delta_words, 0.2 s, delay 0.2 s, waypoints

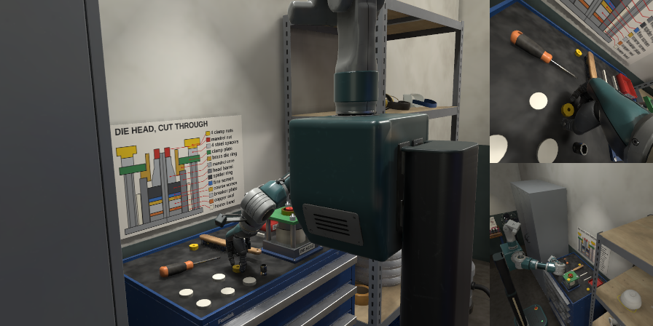R -40 472 1078, 0 100 0, -49 0 87, 25, tips 15 19 125, 15 75 126, 6 43 74, -10 40 66, -22 39 60. Base. Camera 496, -1 16 99, 100 4 0

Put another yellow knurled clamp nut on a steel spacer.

R down 6 near 1 tipaway 0 close 25t501515498i501484498m499501499r500500499l501500499 B500500500
